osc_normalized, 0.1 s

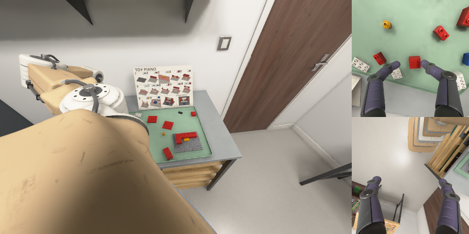R 282 -200 420, 0 0 -100, 0 100 0, 126, tips 0 -74 146, 0 74 147. L -6 715 55, 0 0 -100, -100 4 -1, 45, tips 0 31 146, 0 -31 146. Base. Head 58 46. Camera 58 71 612, 37 59 -72, 84 -54 0

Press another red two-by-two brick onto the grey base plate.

[0.000, 0.000, 0.000, 0.000, 0.000, 0.000, -1.00, 0.000, 0.000, 0.000, 0.000, 0.000, 0.000, -0.016, 0.021, -0.015, -0.004, 0.004, 0.017, 0.28, 0.000, 0.000, 0.000, 0.000, 0.000, 0.000, 0.000, 0.000, 0.000, 0.000, 0.000]
